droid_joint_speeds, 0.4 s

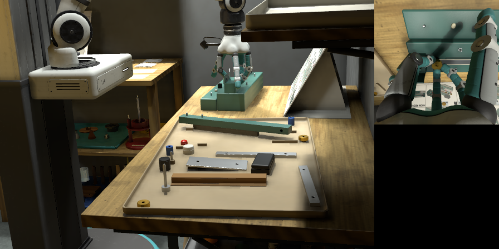R joints -27 24 110 0 45 -5, 503 228 87, 0 0 -100, 85 53 0, 18, tips 0 -17 146, 103 -33 138, 10 15 147, -9 13 146, -103 -34 137. Torso joints 574. Base. Camera 764 -1410 438, -24 93 -29, 97 24 -6

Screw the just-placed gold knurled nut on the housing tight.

[0.00, 0.01, -0.01, 0.00, 0.00, 0.14, 0.98, 0.000, 0.000, 0.000, -0.019, 0.005, 0.011, 0.004, 0.003, 0.003, 0.000, 0.000, 0.000, 0.007, 0.002, 0.003, 0.000, 0.000, 0.000, 0.000]
